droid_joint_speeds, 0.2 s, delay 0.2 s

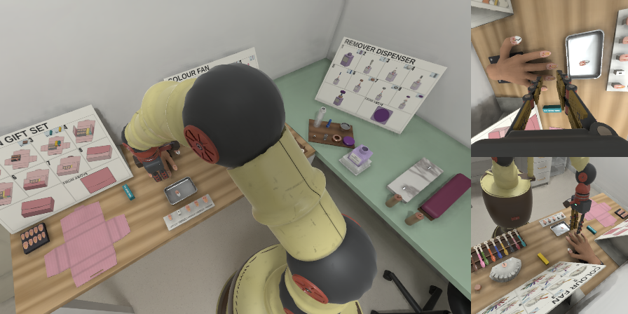R joints -29 10 27 99 -11 31 -58, 558 267 876, 25 2 -97, -96 -10 -25, 32. Torso joints 109. Camera 44 170 1590, 54 -21 -81, -36 -93 0

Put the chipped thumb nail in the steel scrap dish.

[0.43, 0.18, -0.07, -0.21, 0.38, 0.04, -1.20, 0.72, 0.000]
